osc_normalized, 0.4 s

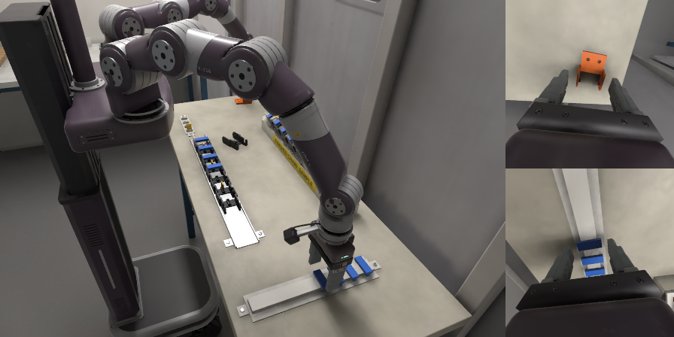R 369 -580 49, 0 0 -100, 0 100 0, 64. L 539 414 60, -1 -1 -100, 14 99 -1, 76. Base. Camera 50 -938 658, 30 75 -59, 93 -36 2

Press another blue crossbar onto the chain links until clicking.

[0.000, 0.000, 0.000, 0.000, 0.000, 0.000, -0.36, 0.013, 0.019, -0.027, 0.001, -0.001, -0.010, -0.61, 0.000, 0.000, 0.000]
